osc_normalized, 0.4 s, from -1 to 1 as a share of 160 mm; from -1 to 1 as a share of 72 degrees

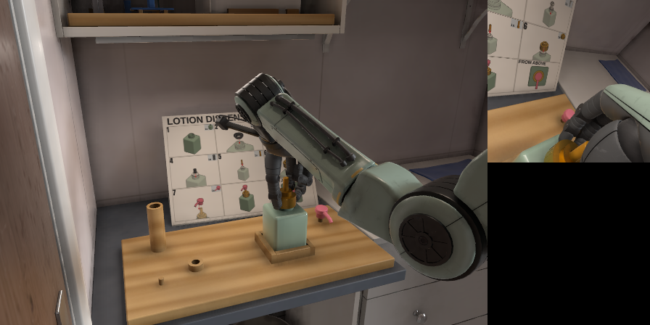R 691 -144 152, 1 0 -100, 18 -98 0, 39, tips 19 26 148, 31 84 150, 7 84 150, -13 52 67. Base. Camera 180 410 497, 72 -61 -34, -65 -76 -1

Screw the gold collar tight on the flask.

[0.003, 0.000, -0.003, 0.000, 0.000, 0.000, 0.36, -0.021, -0.074, 0.013, 0.006, 0.045, 0.008, -0.006, 0.040, 0.013, 0.000, 0.000, 0.000, 0.000, 0.000, 0.000]
